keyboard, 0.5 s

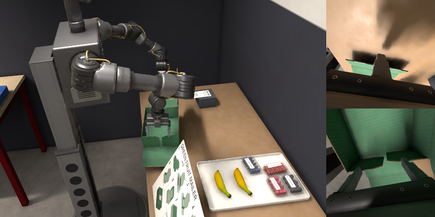R -78 961 1216, -4 100 0, 100 4 -1, 100. L -54 1015 1705, -1 94 -35, 100 0 -3, 0. Base. Camera 1835, -3 55 84, 100 5 0

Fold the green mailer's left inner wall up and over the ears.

L> a1 f13 s24
